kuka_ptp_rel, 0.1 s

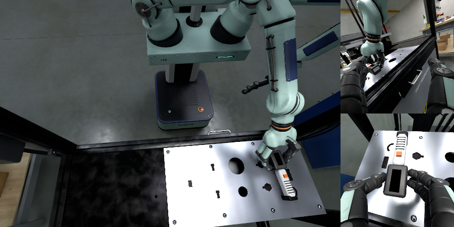R joints -62 80 -42 77 39 15 93, 699 248 38, 57 20 -80, 13 -98 -15, 51, tips 0 -37 177, 15 37 178, -15 37 178. L joints 50 49 -9 135 52 97 -155, 437 260 94, 70 -72 -2, -69 -66 -29, 152, tips 0 92 177, 15 -91 178, -15 -91 178. Torso joints 505. Camera 763 -213 724, -41 6 -91, 9 100 2

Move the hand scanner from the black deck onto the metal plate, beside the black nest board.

R: PTP_REL {A1 -0.66, A2 -0.94, A3 -0.09, A4 1.16, A5 -0.03, A6 -0.05, A7 -0.08}
R: GRIP(56.4)
R: SET_thumb({thumb_x 0.0, thumb_y -4.1, thumb_z 0.0})
R: SET_index({index_x 0.0, index_y 2.8, index_z -0.1})
R: SET_middle({middle_x 0.0, middle_y 3.3, middle_z 0.0})
L: PTP_REL {A1 0.01, A2 -0.02, A3 0.00, A4 0.05, A5 -0.01, A6 -0.01, A7 -0.05}
